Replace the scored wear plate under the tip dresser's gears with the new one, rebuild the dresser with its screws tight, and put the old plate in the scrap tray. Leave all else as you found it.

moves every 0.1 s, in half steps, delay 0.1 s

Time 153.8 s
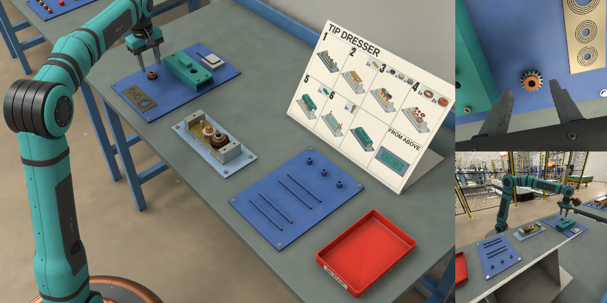C546 R420741584500600500421500438050

R499554496
R501554498
R501540498
hold
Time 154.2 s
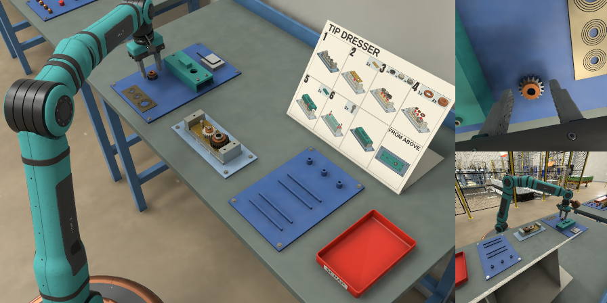C546 R420748584500600500421500438050

hold
hold
R501498496500500500467
hold
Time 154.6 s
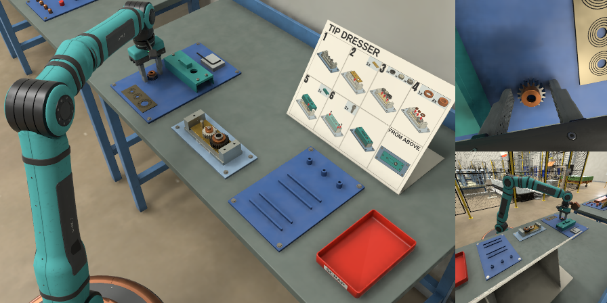C546 R420751584500600500421500438050

hold
hold
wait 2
R501470496
R503442492
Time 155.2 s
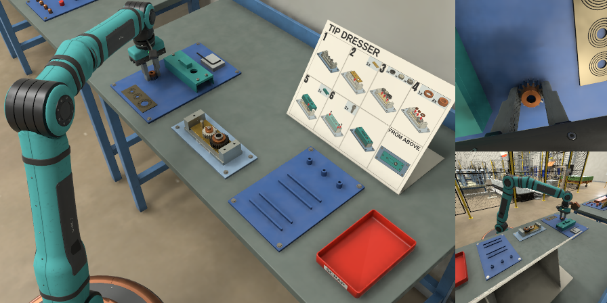C546 R420751584500600500421500438030

R515412476
R528398455
R550412422
R569436395
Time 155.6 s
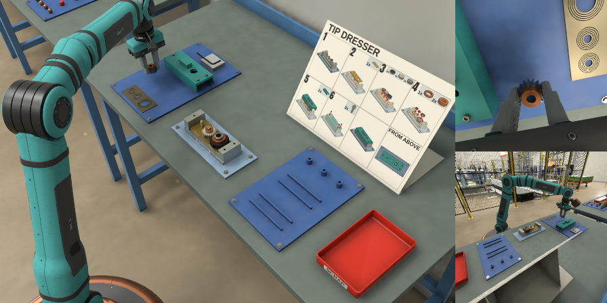C546 R422741581500600500421500438030

R580462375
R585480365
R587490361
R589496362
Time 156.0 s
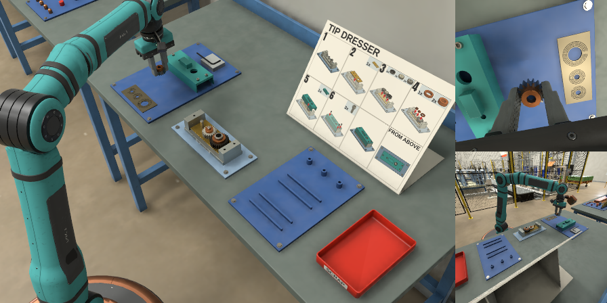C546 R433733564500600500421500438030

R589496360
R589498360
R589498360
R589498362
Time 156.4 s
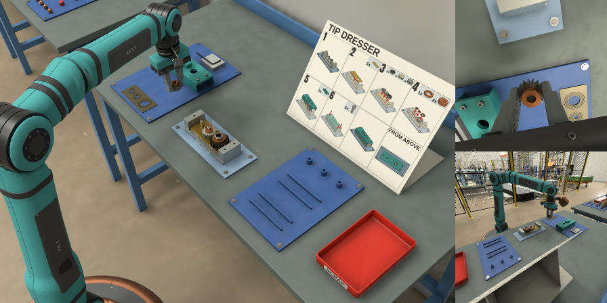C546 R447733543500600500421500438030

R586498363
R581500372
R563508399
R542520434
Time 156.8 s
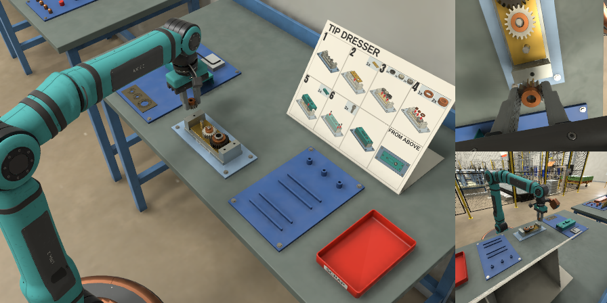C546 R461733521500600500421500438030

R522518467
R509514486
hold
hold
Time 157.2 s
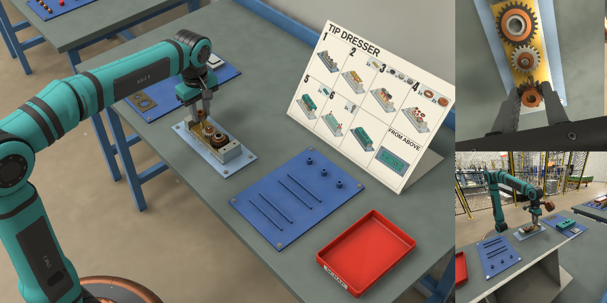C546 R466736513500600500421500438030

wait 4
R496498499
hold
hold
R498500499
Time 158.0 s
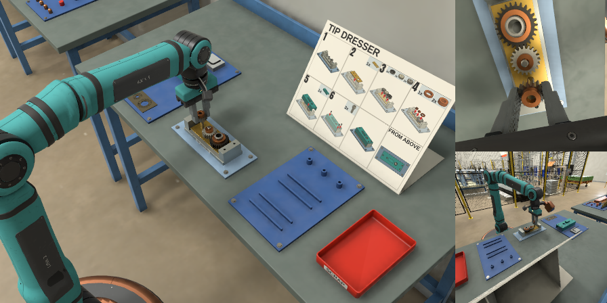C546 R466736513500600500421500438030

R501504498
R501508498
R501510498
R499512497
R498512499
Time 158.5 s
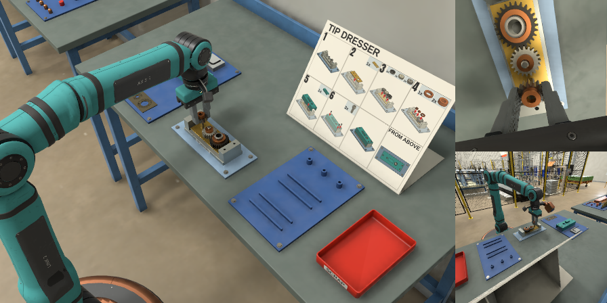C546 R466738513500600500421500438030

R498512499
R498512499
R499514497
R499512497
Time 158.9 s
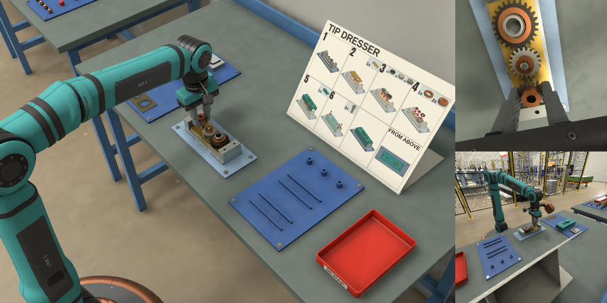C546 R466740513500600500421500438030

R499512497
R498512499
R498512499
R498512499
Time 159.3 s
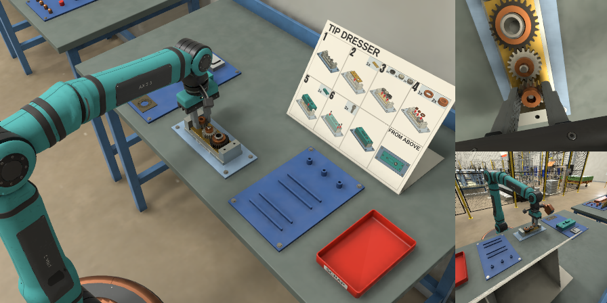C546 R466742513500600500421500438030

R499512497
R499512497
R499510497
hold
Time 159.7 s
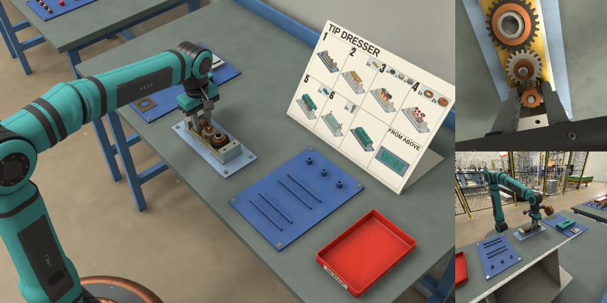C546 R466745513500600500421500438030

hold
hold
R499500497500500500515
hold
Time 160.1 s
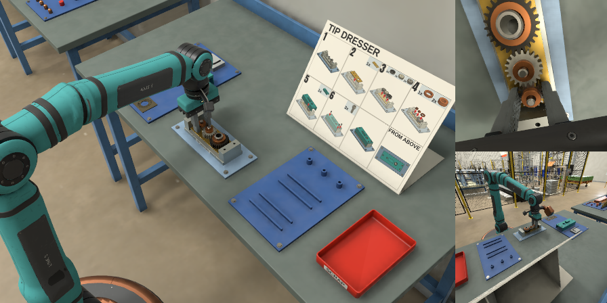C546 R466746513500600500421500438030

hold
hold
R498494499
R498476499
R498452499
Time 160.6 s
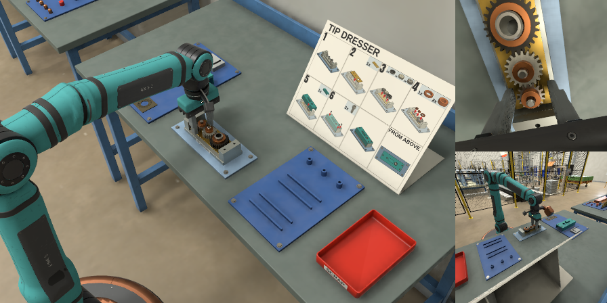C546 R466746513500600500421500438045

R499426502
R497410509
R488420547
R478440588
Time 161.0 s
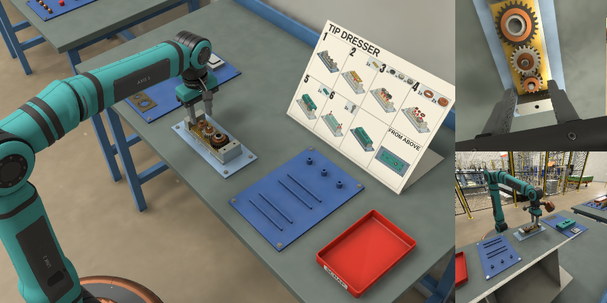C546 R466735514500600500421500438045

R468466627
R463484648
R460492658
R458496661
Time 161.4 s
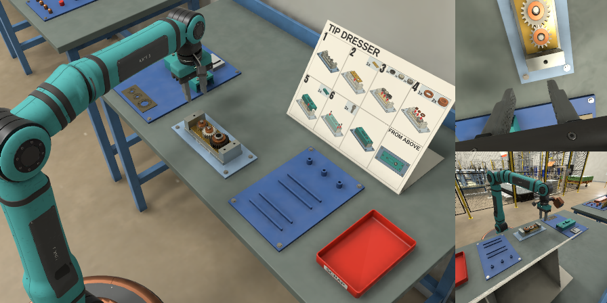C546 R461729533500600499421500438045

R460498664
R459498666
R459500666
R459500666502500501497
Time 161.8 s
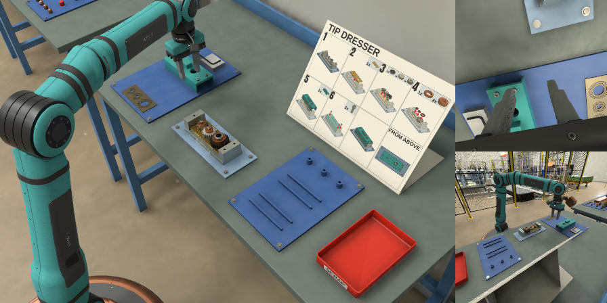C546 R455729559500600499421500438045

R460500662
R462502652
R470514615
R481524574
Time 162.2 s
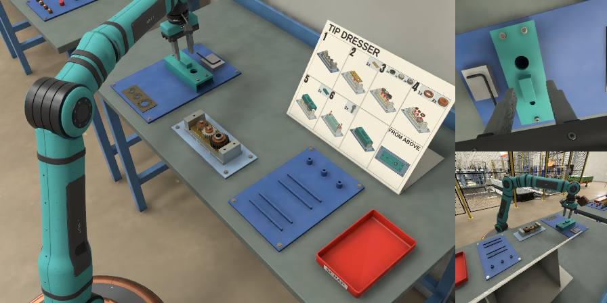C546 R449729584500600499421500438042

R491522533
R496512511
hold
hold
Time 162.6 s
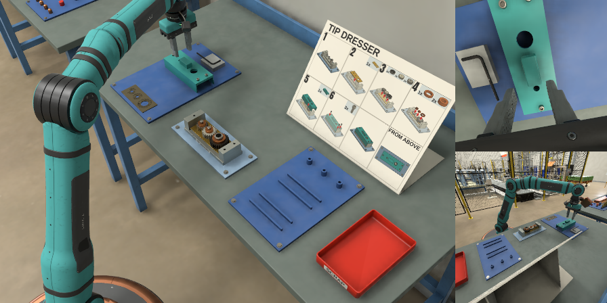C546 R447733591500600500421500438042

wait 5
R503496497
hold
hold
hold
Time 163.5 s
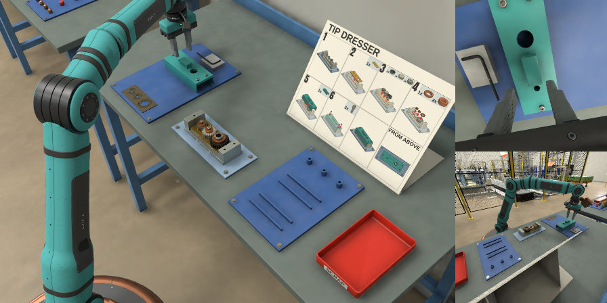C546 R448733591500600500421500438042

hold
R507498479
R513498464
R513496464
R507496475
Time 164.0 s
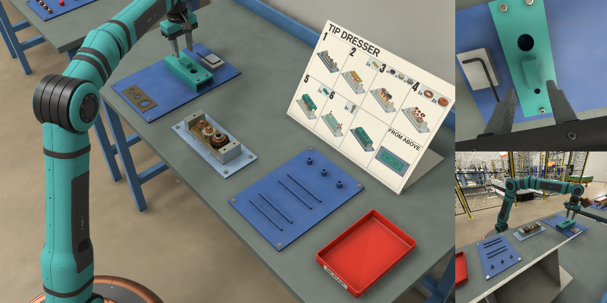C546 R449733589500600500421500438042

hold
hold
hold
hold
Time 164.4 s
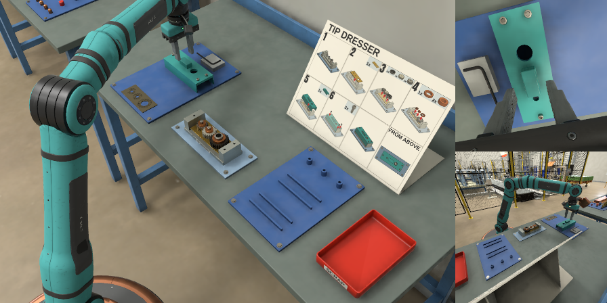C546 R449733586500600500421500438042

R501514498
R501532498
R501546498
R499548497
R499534497
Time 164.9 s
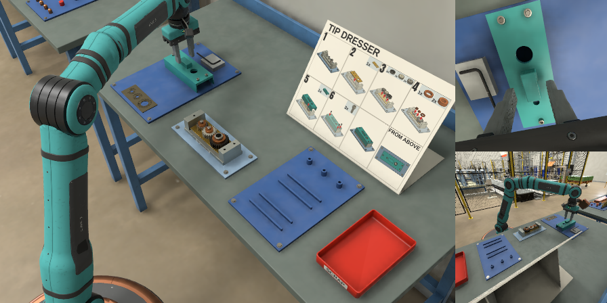C546 R449737586500600500421500438042

hold
R501506498
hold
R501498498500500500467
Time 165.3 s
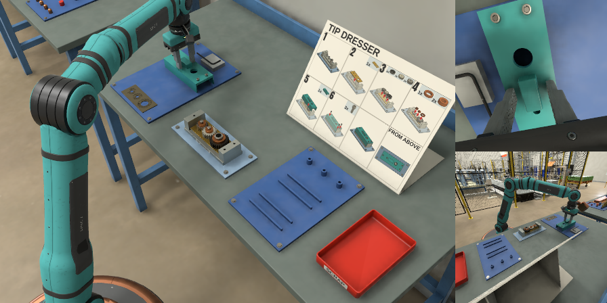C546 R449742586500600500421500438042

hold
hold
hold
hold
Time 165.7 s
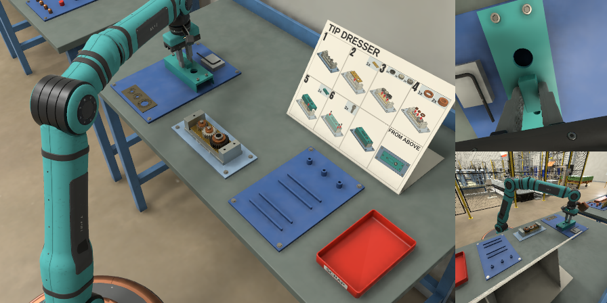C546 R449742586500600500421500438022

hold
R499480497
R499458496
R500420494
R503392484
R514392448
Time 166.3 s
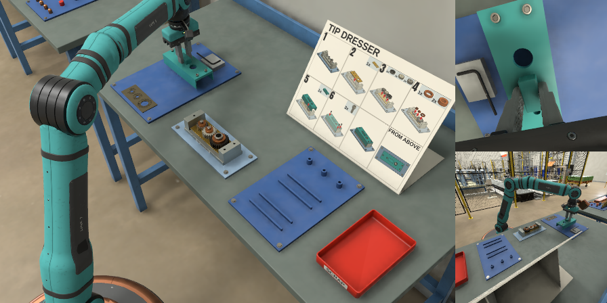C546 R449735586500600500421500438022

R527412406
R538444367
R542470343
R545486334
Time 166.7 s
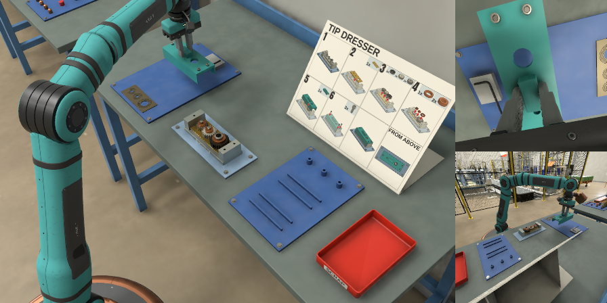C546 R453723572500600500421500438022

R547492330
R547494328
R547494328
R546496327
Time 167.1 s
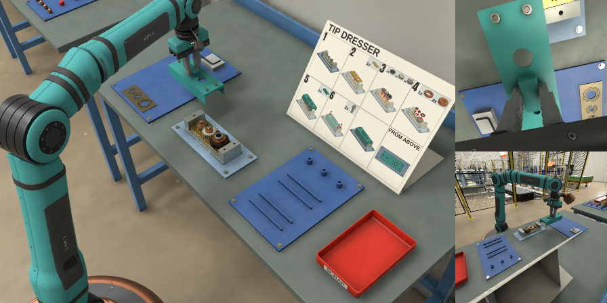C546 R461722546500600500421500438022

R545496329
R544496331
R543498341
R533510376
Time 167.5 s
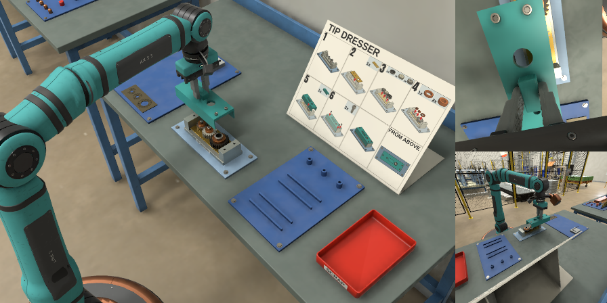C546 R468722519500600500421500438022

R522522419
R510522459
hold
hold
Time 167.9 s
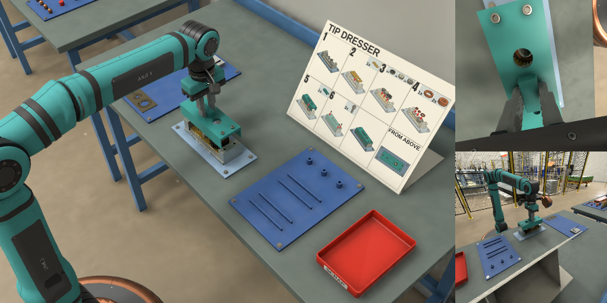C546 R472726506500600500421500438022

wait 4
R498496499
R496496501
hold
hold
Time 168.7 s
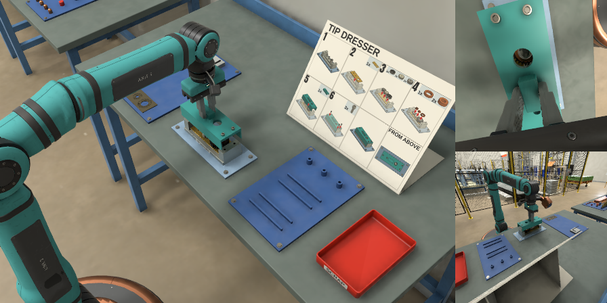C546 R472726506500600500421500438022

R498496499
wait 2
R499498497
R499502497
R499506497
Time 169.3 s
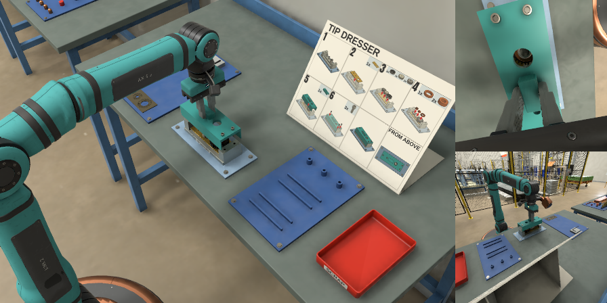C546 R472726506500600500421500438022

R499508497
R499510497
R499510497
R498510499
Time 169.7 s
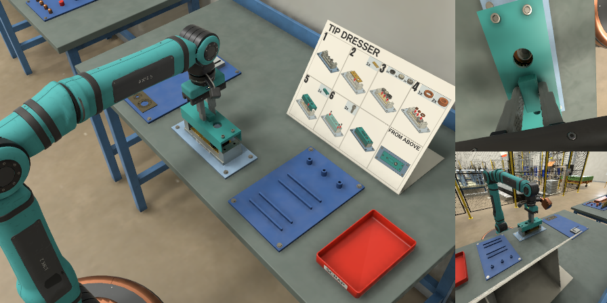C546 R472729506500600500421500438022

R498510499
R498510499
R498510499
R498510499
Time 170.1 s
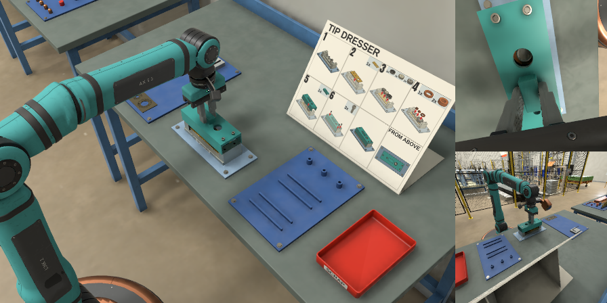C546 R472731506500600500421500438022

R498510499
R499510497
R499510497
R499510497
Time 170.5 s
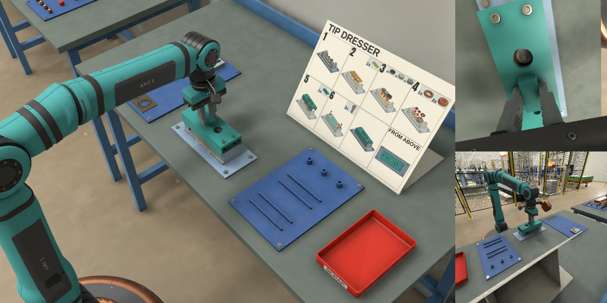C546 R472733506500600500421500438022

R498510499
R498510499
R498510499
R498510499
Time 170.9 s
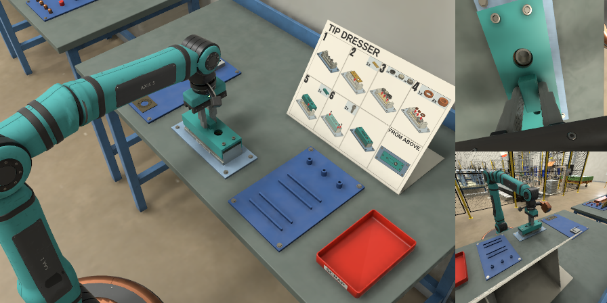C546 R472736506500600500421500438022

R499510497
R499508497
hold
hold
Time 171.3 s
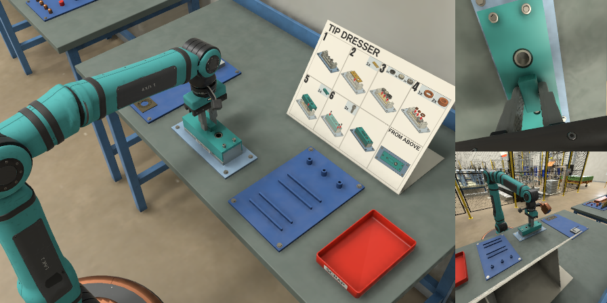C546 R472738506500600500421500438022

R498498499
hold
hold
R498500499500500500518
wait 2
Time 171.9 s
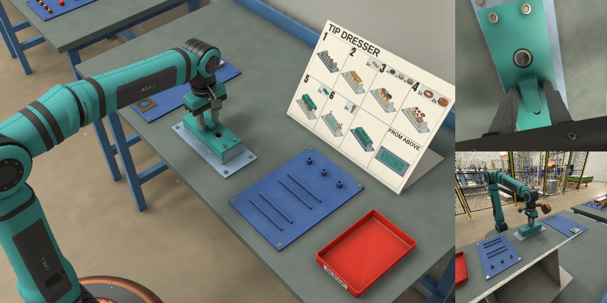C546 R472738506500600500421500438040

hold
R498486499
R498466499
R505452485500500500496
R519450458
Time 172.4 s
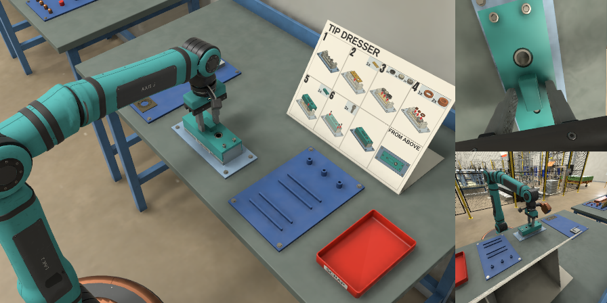C546 R472737506500600500421500438040

R540462423500502500492
R558476389
R559498385
R544520410500502500500
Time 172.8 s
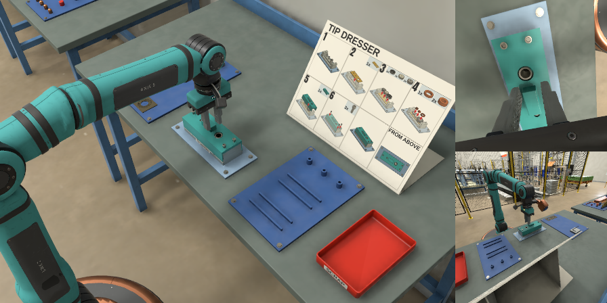C546 R477730497500600500421500439028

R526536443
R512544472
R504536489
R499524496
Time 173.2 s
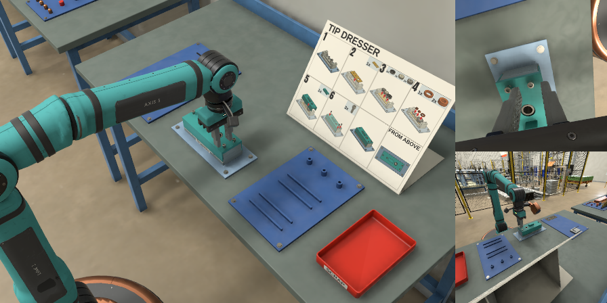C546 R482735485499600500421500439028

hold
hold
hold
hold
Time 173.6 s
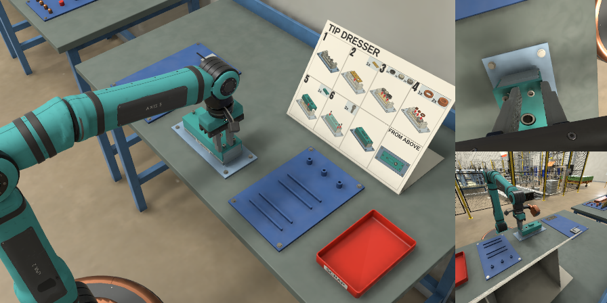C546 R483738485500600500420500439028

R498498499500526500472
R498498499500552500500
R498498499500590500500
R498498499501616498500
R498498499501636498500
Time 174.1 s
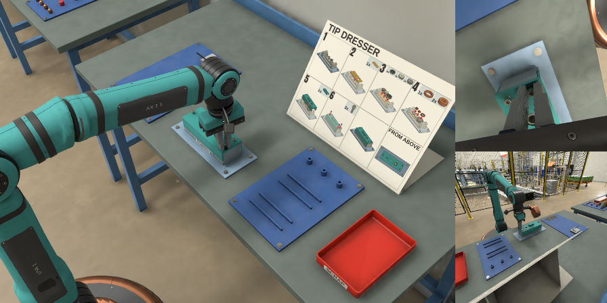C546 R483738485499600500409499459009

R498498499500644500500
R498498499500646500500
R499498497498646499500
R499498497498626499500
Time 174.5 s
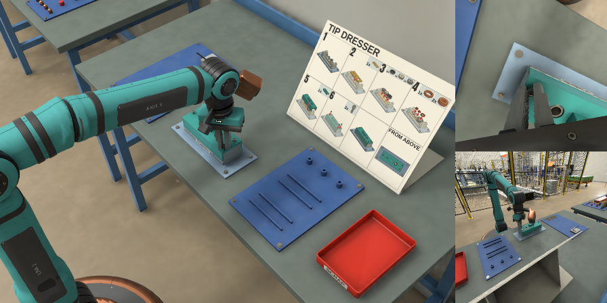C546 R483738485499600500405499532009

R499498497498584499500
hold
hold
hold
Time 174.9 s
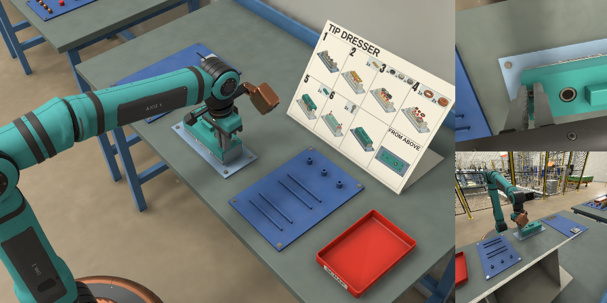C546 R483738485500600500436500577009

hold
hold
R491498488500500500510
R487498483500500500504
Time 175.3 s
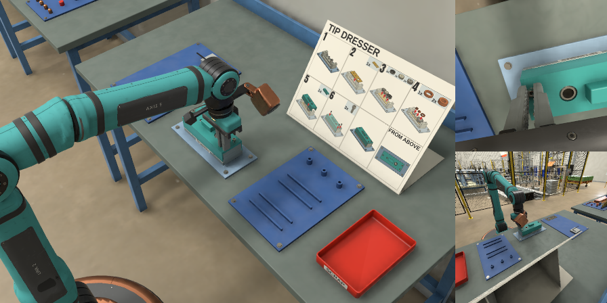C546 R483738485500600500438500578009

R499498485
R516498497
R525498513
R523498525
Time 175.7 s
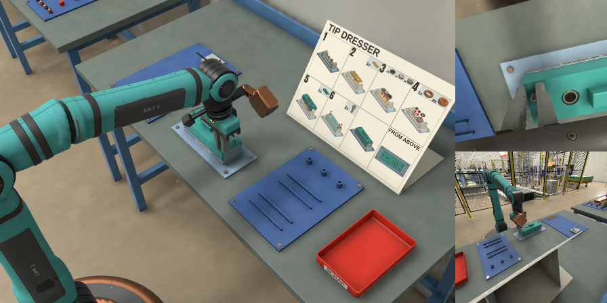C546 R482738483499600500438499578014

R505498521
R482498510499500497500
R467496491
R467496474
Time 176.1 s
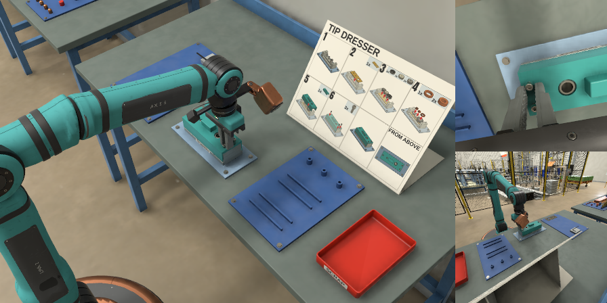C546 R484738486499600500438500578013

R484496473
R505498480
R525498500
R532498518
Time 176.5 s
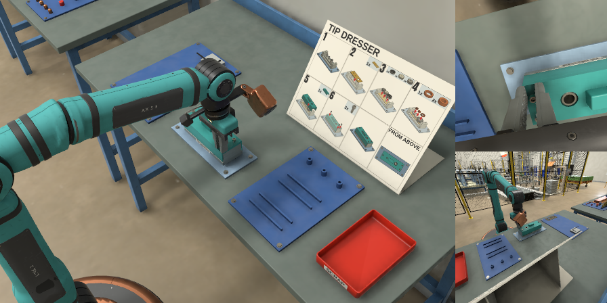C546 R481738483500600500438500578013

R521498524
R503498522
R479498505
R466498488
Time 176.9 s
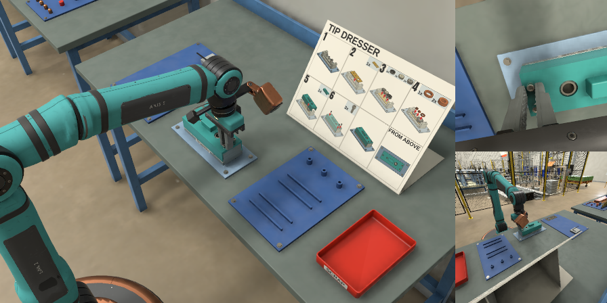C546 R484738486500600500438500578013

R471498475
R485496471
R508496484
R527498501
